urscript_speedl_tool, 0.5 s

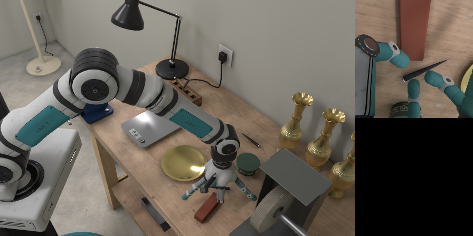R 133 944 631, 0 100 -1, 1 1 100, 30, tips 0 -23 133, 112 -36 129, 13 19 133, -13 18 133, -111 -36 131. Camera 986, 0 69 72, 100 0 0

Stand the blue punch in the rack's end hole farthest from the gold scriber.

speedl(in_tool([-0.017, 0.019, 0.009, 0.00, 0.00, 0.01]), a=5)
rq_move(207)
set_thumb([0.000, 0.000, 0.000])
set_index([0.000, 0.000, 0.000])
set_middle([0.000, 0.000, 0.000])
set_ring([0.000, 0.000, 0.000])
set_little([0.000, 0.000, 0.000])
